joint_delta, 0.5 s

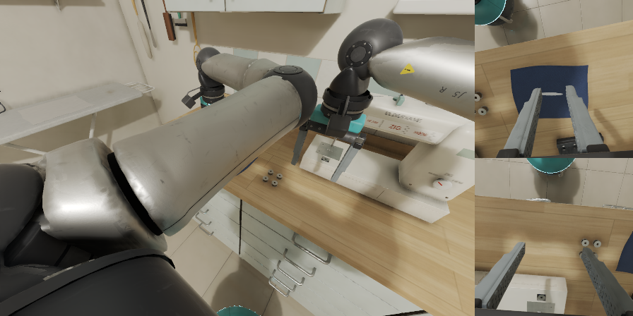R joints 96 9 -83 85 -85 98 -103, 397 56 1038, 0 0 -100, 0 100 0, 80. L joints 93 -15 92 87 86 89 103, 417 377 979, 0 1 -100, 10 100 1, 34. Torso joints 252. Camera 78 48 1308, 60 43 -67, 58 -81 0

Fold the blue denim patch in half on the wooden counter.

L473482515446525473556500
